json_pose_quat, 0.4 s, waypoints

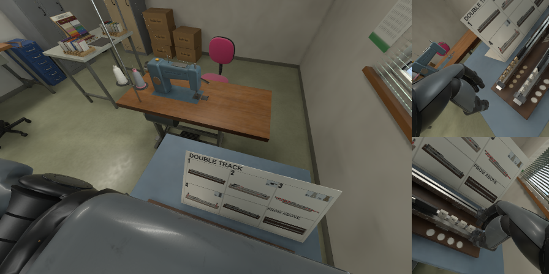R 54 -302 66, 7 -1 -100, 99 -15 7, 26, tips 17 26 124, 25 68 125, 6 68 125, -13 40 66. L 103 356 153, 0 0 -100, -94 35 0, 29, tips 17 -24 123, 26 -70 125, 6 -70 125, -13 -40 66. Base. Camera 120 21 745, 56 17 -81, 29 -96 0
{"right": {"position": [0.054, -0.302, 0.066], "rotation": [0.024, 0.756, 0.653, 0.024], "gripper": 0.026, "thumb": [0.017, 0.026, 0.124], "index": [0.025, 0.068, 0.125], "middle": [0.006, 0.068, 0.125], "ring": [-0.013, 0.040, 0.066]}, "left": {"position": [0.103, 0.356, 0.153], "rotation": [0.000, 0.570, -0.822, 0.001], "gripper": 0.029, "thumb": [0.017, -0.024, 0.123], "index": [0.026, -0.070, 0.125], "middle": [0.006, -0.070, 0.125], "ring": [-0.013, -0.040, 0.066]}, "base": [0.000, 0.000, 0.000]}

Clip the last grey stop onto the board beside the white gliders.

{"right": {"gripper": 0.011, "thumb": [0.017, 0.033, 0.124], "index": [0.025, 0.060, 0.125], "middle": [0.006, 0.058, 0.125]}, "left": {"index": [0.025, -0.069, 0.125], "ring": [-0.013, -0.040, 0.067]}}
